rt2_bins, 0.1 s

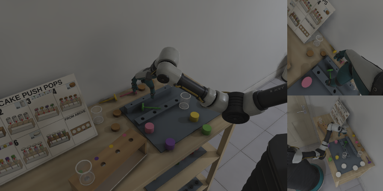R 557 -399 188, -2 0 -100, 88 -48 -1, 76, tips 15 1 125, 24 92 126, 7 93 126, -10 40 66, -21 39 60. Base. Camera 468 343 803, 9 -76 -65, -99 -12 1

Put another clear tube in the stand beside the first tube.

0 122 114 126 128 128 119 52 128 128 128 128 128 128 128 128 128 128 128 128 128 128 128 128 128 128
